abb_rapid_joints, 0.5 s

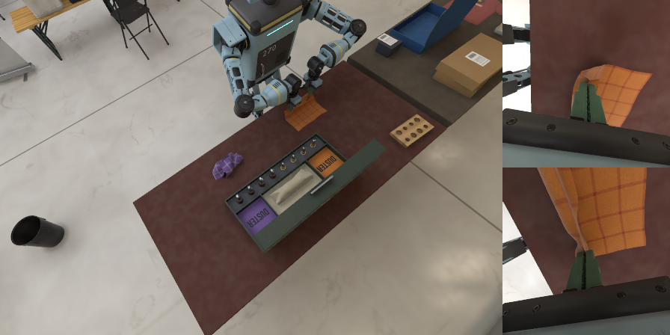R joints 78 29 -91 118 -115 89 0, 328 -78 879, 0 0 -100, 100 0 0, 2. L joints 83 32 -97 123 66 -85 3, 314 98 881, 0 0 -100, 100 0 0, 2. Torso joints 494. Base. Camera 1022 -785 2036, -41 21 -89, 60 79 -9
T_ROB_R: MoveAbsJ [78.3,28.7,-91.4,118.3,-115.4,88.6,0.2], vmax, fine, tool0;
T_ROB_R: g_MoveTo 2.4;
T_ROB_L: MoveAbsJ [82.7,32.1,-96.9,122.7,65.6,-84.8,2.9], vmax, fine, tool0;
T_ROB_L: g_MoveTo 1.6;
Set_torso [494.4];
Set_base [0.0,0.0,0.0];

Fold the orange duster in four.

T_ROB_R: MoveAbsJ [75.6,29.2,-93.7,123.3,-119.4,89.2,5.3], vmax, fine, tool0;
T_ROB_R: g_MoveTo 0.0;
T_ROB_L: MoveAbsJ [79.8,31.9,-99.2,126.7,61.3,-85.5,7.7], vmax, fine, tool0;
T_ROB_L: g_MoveTo 0.0;
Set_base [0.1,-0.2,0.0];
